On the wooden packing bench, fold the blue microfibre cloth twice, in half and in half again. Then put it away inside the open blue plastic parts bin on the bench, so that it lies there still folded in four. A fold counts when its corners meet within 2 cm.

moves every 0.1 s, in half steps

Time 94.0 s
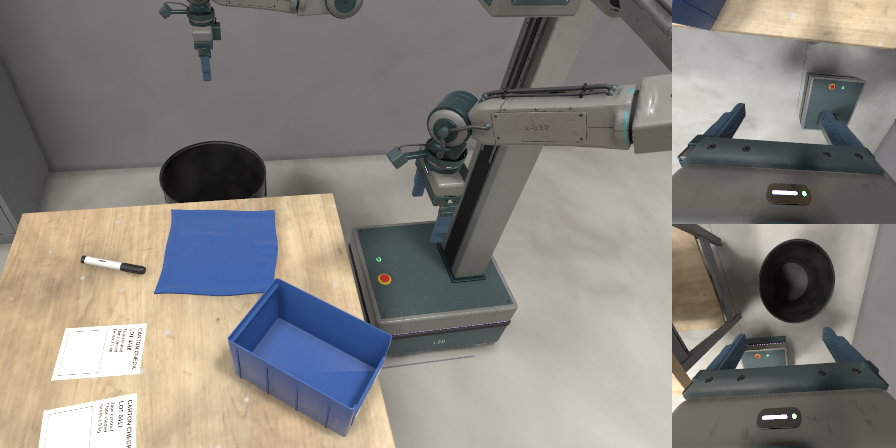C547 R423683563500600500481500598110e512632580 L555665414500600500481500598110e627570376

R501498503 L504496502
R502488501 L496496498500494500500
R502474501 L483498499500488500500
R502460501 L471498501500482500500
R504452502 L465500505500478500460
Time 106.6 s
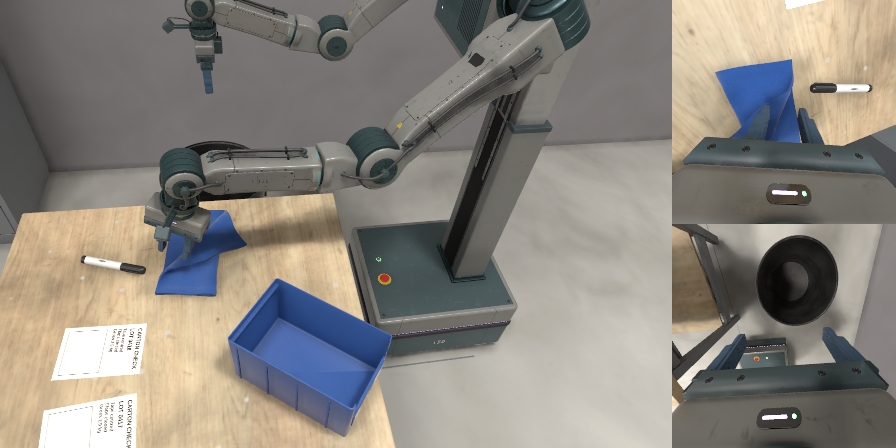C547 R423693563500600500481500598110e509662580 L434699413479598501405480522040e531653442

L556474538500548489500
L559482542499548491500
L560492542498548490500
L560500544498548490500
L560506544498546490500
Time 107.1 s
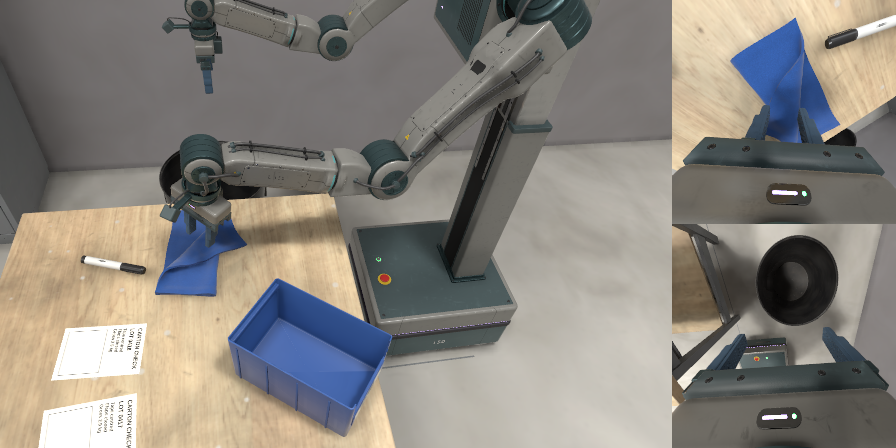C547 R423693563500600500481500598110e509662580 L444697421486599505416486552040e537662444

L559510542496546490500
L558516539496546490500
L558522539496546490500
L554530537495546491500
L549532533494544493500
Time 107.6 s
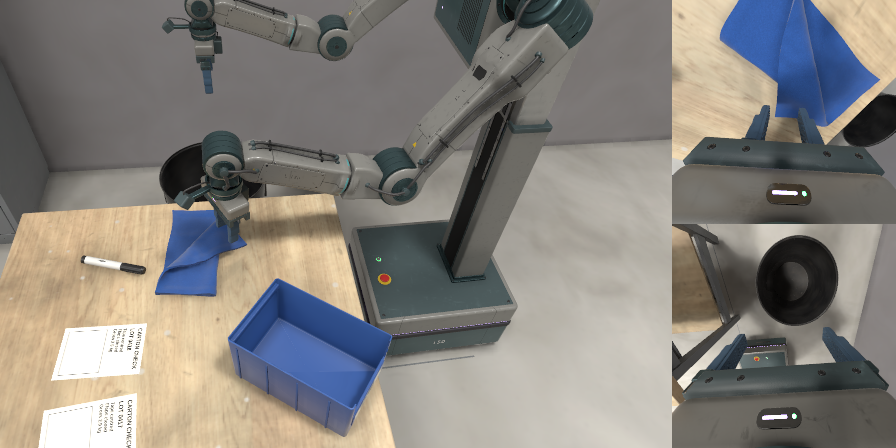C547 R423693563500600500481500598110e509662580 L457702430496600504440494580040e544670448

L534524523496532494500
hold
hold
hold
hold
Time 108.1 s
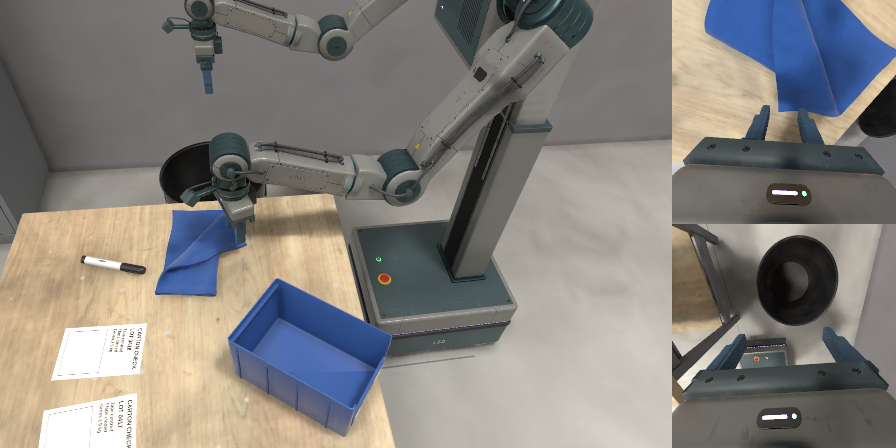C547 R423693563500600500481500598110e509662580 L460705432498600503449496586040e547673451

L506522511499492502500
L509544521499486502500
L511556522500486500500
L505546513
L503528503
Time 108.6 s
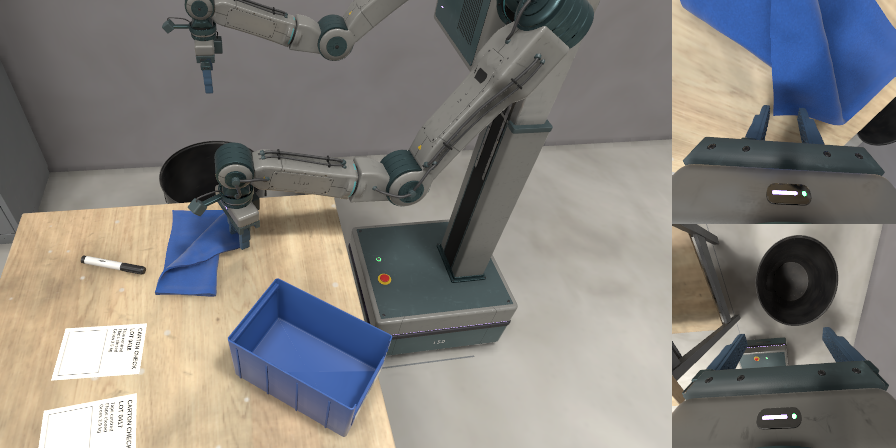C547 R423693563500600500481500598110e509662580 L461713435498600503443496582040e550675453

L502516501500500500491
L498504504
L497500507499500502482
L494500510
L494500510500500500474
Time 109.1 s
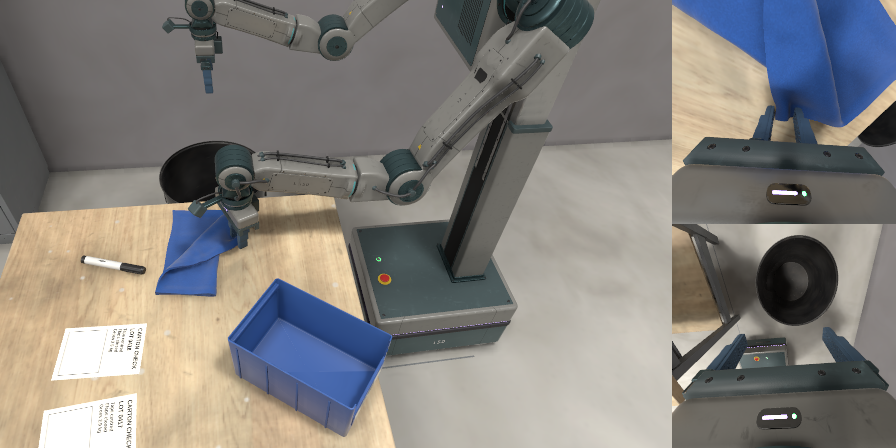C547 R423693563500600500481500598110e509662580 L461715436497600503443496582017e550675454

L494500510
L495500511500500500493
L495500513
L495500511
L496500509
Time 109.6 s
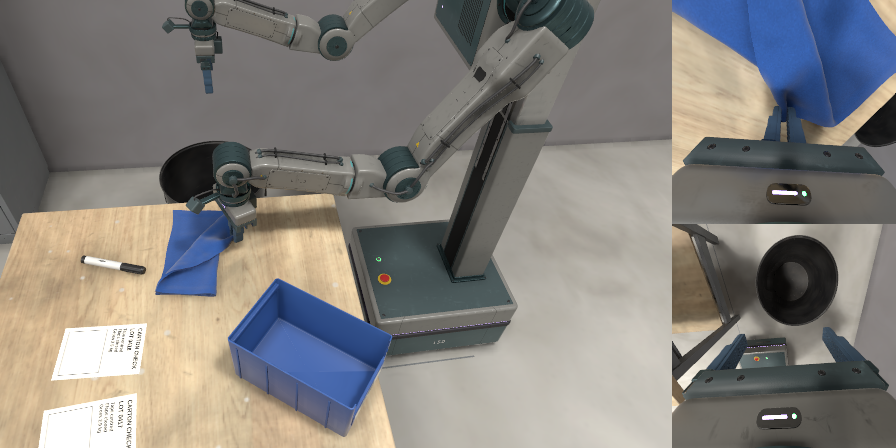C547 R423693563500600500481500598110e509662580 L459715438497600503443496582008e548675456

L497500507
hold
L499496502500498500500
L498478499500486500500
L492458499502470501500
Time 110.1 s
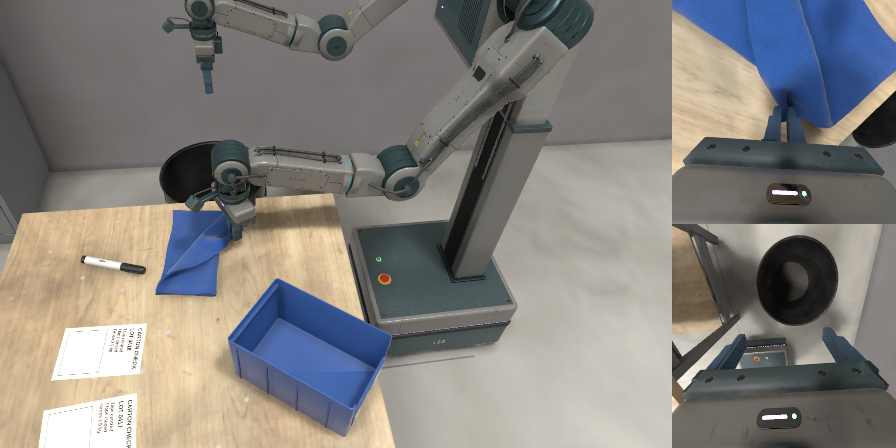C547 R423693563500600500481500598110e509662580 L458713439497600503440496580008e548675457

L481444499503460503500
L475444503505458504500
L481460503503470503500
hold
L497492501
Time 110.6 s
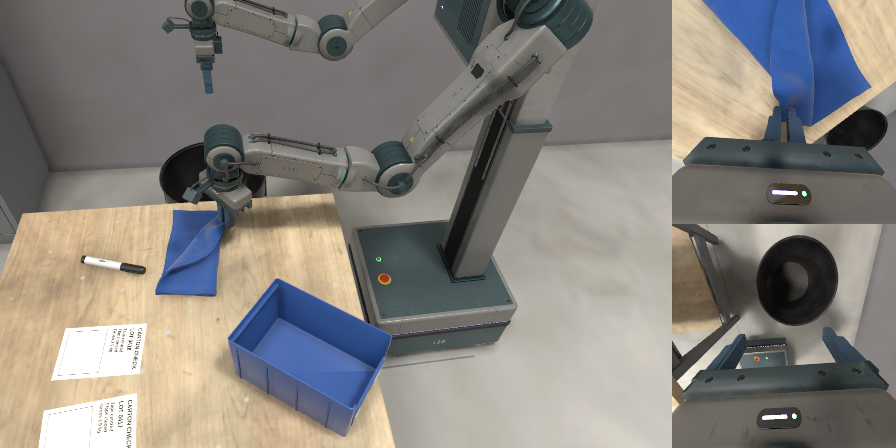C547 R423693563500600500481500598110e509662580 L455705439494600504424493564008e544672456

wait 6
L501498498
hold
hold
hold
hold
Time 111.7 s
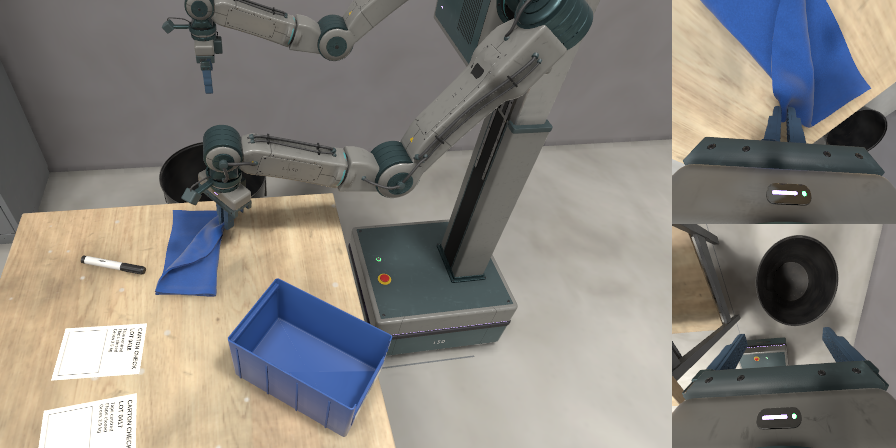C547 R423693563500600500481500598110e509662580 L454705438494600504423493564008e544671456

L484484508502484501500
L464472513503470503500
L446468521503458503500
L439474522502456505500
L437486528502454505500
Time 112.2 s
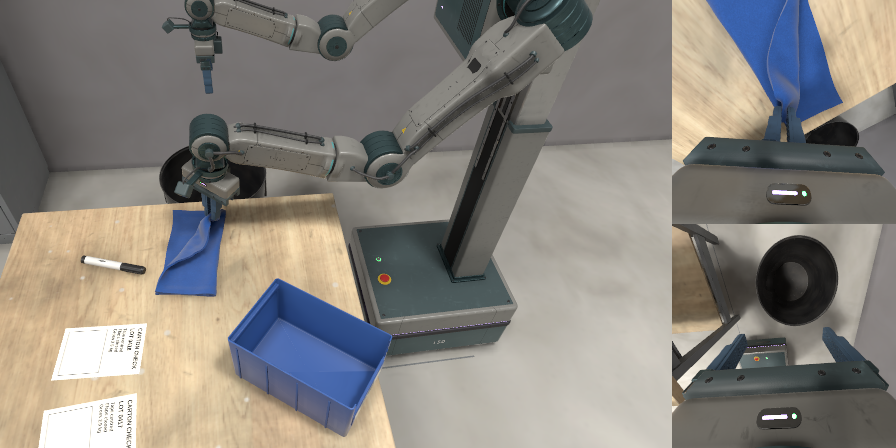C547 R423693563500600500481500598110e509662580 L445701442492600504411491544007e538667458

L438498529502454505500
L442510530502454505500
L447520530501456507500
L456532527501456507500
L463540526501456507500
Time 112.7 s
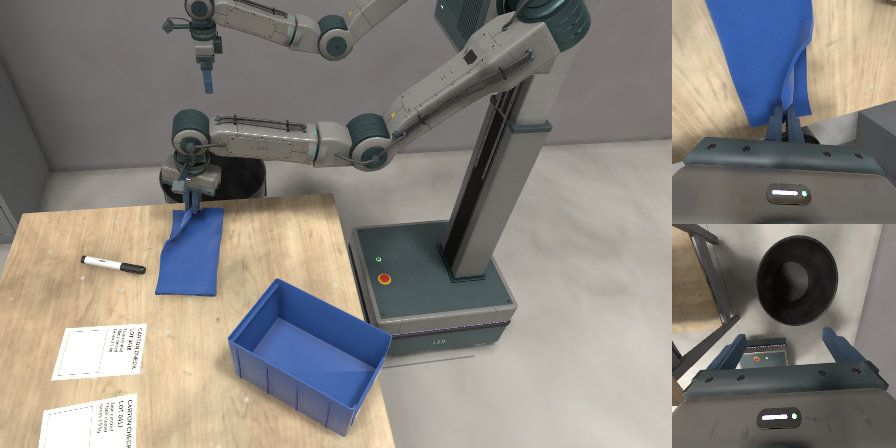C547 R423693563500600500481500598110e509662580 L433705448487599502402487512005e530660462

L475544520500458506500
L483538515500464506513
L490524509500476504500
L490510504499488502524
L489498500
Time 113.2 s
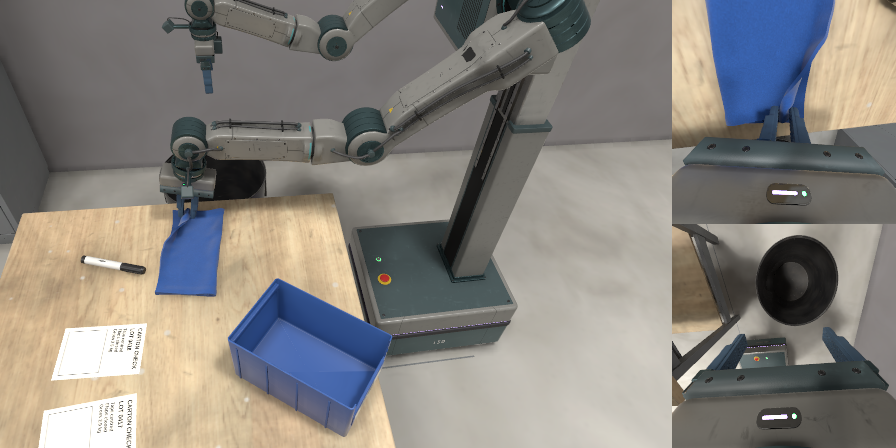C547 R423693563500600500481500598110e509662580 L429712450484599499402484492027e528658465

L487496499500500500524
L486494498
L482494497
L481492499
L481492499
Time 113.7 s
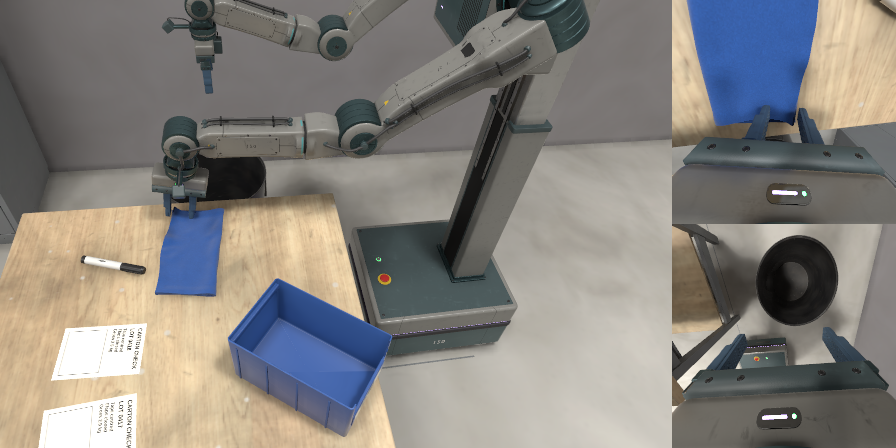C547 R423693563500600500481500598110e509662580 L425711450484599499402484492040e524653465

hold
L496494500
hold
hold
hold
L504492500500514500500
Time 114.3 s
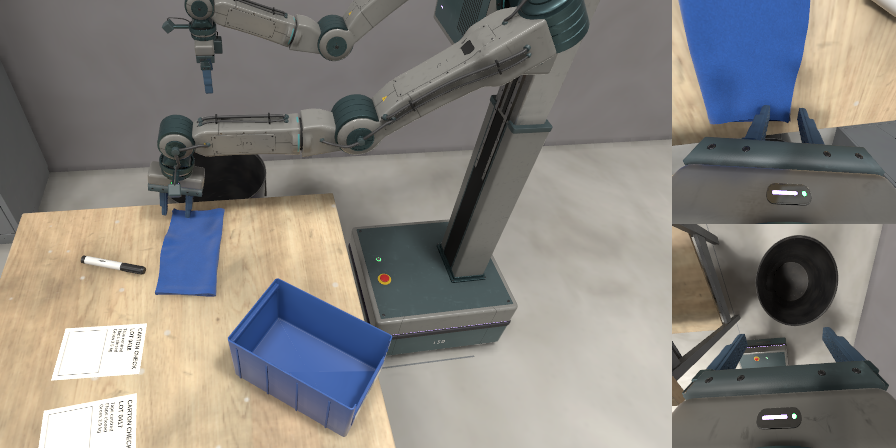C547 R423693563500600500481500598110e509662580 L423711450484599499402484492040e522650464

L504488500499530497504
L504484500500540496500
L504482502499544493500
L506480502499544493500
L507480503499544493500
